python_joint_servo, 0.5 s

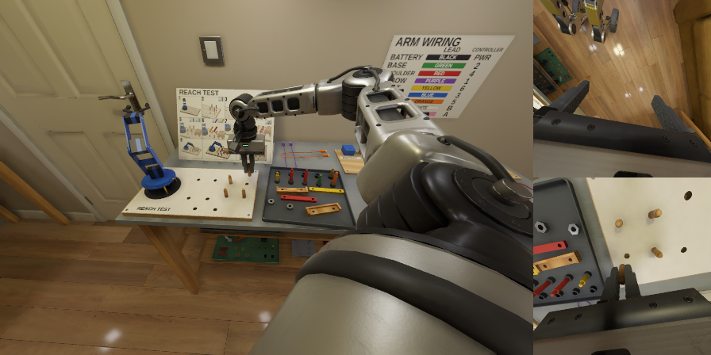R joints 104 62 -115 87 -83 78 -106, 469 -390 85, -1 -1 -100, 78 62 -1, 10. L joints 21 113 20 124 -46 109 -139, 236 327 343, 0 0 -100, 0 100 0, 110. Torso joints 372. Base. Head -48 40. Camera 97 -63 455, 51 -57 -64, -75 -67 0
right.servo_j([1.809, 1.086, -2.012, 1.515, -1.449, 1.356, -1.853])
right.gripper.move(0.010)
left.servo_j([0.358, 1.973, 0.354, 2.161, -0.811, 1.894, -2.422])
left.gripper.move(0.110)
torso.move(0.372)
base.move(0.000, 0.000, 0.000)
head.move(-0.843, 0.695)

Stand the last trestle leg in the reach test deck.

right.servo_j([1.752, 1.049, -2.014, 1.499, -1.460, 1.296, -1.830])
right.gripper.move(0.000)
